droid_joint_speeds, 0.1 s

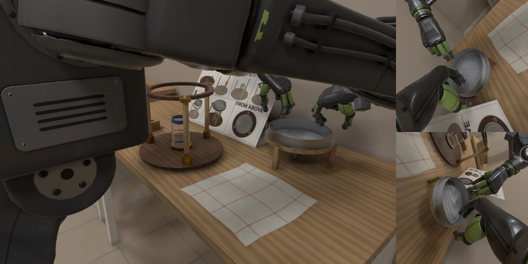R joints 76 18 -78 43 113 -54 -101, 678 -72 143, 49 10 -87, -21 98 0, 43, tips 15 18 124, 24 76 125, 6 76 125, -10 40 67, -21 40 59. L joints 75 23 -75 56 92 -60 -56, 640 104 141, 19 11 -98, -21 98 7, 42, tips 15 -18 125, 24 -75 126, 6 -76 126, -10 -40 66, -21 -39 60. Torso joints 444. Base. Camera -21 -415 395, 53 76 -38, 82 -57 -1

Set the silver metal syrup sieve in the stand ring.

[-0.01, 0.00, 0.00, 0.00, -0.01, 0.01, 0.00, 0.66, 0.000, 0.000, 0.000, 0.000, 0.000, 0.000, 0.000, 0.000, 0.000, 0.000, 0.000, 0.000, 0.000, 0.000, 0.000, 0.06, 0.01, -0.17, 0.01, 0.13, 0.09, 0.01, 0.68, 0.000, 0.000, 0.000, 0.000, 0.000, 0.000, 0.000, 0.000, 0.000, 0.000, 0.000, 0.000, 0.000, 0.000, 0.000, -0.009, 0.000, 0.000, 0.00]
